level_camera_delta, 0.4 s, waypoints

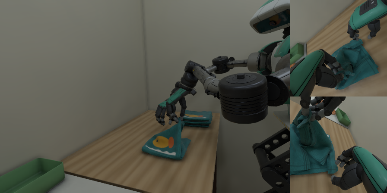R 97 279 906, -13 99 -7, -83 -15 -54, 31, tips 15 24 124, 21 70 125, 4 70 125, -13 70 122, -27 72 109. L 136 219 757, 16 99 -7, 93 -17 -33, 1, tips 15 -40 123, 21 -56 125, 4 -57 124, -13 -53 122, -28 -55 109. Base. Camera 1160, -1 15 99, 100 6 0

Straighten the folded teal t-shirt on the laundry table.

R506498480496513505501t499500500i500499500m500499500r500500500l500500500 L493489482500498499499t502484493i499510496m500503499r500500500l500500500 B500500500
